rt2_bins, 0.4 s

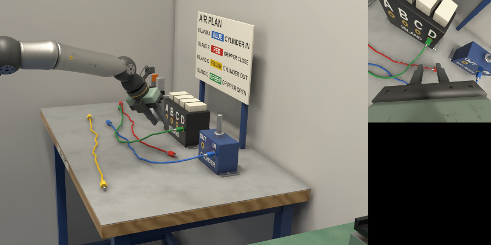R 775 -96 114, 56 8 -82, 53 -80 29, 33. Camera 215 -1572 626, 38 87 -31, 92 -39 3

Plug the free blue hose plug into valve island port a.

0 108 204 127 146 137 180 178
